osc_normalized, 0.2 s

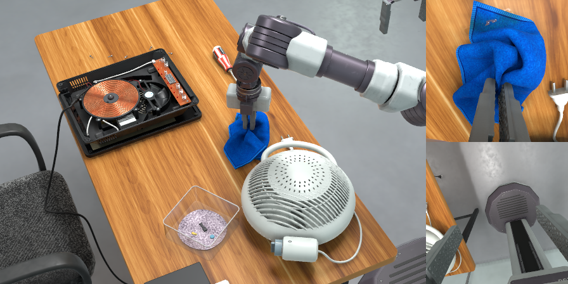R 372 69 1062, 0 0 -100, 0 -100 0, 104. L 445 461 786, -1 0 -100, -57 -82 0, 8. Camera -767 1029 2171, 64 -24 -73, -40 -92 -4

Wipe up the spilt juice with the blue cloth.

[0.000, 0.000, 0.000, 0.000, 0.000, 0.000, -1.00, 0.005, -0.010, -0.094, 0.000, -0.003, 0.000, 0.92]
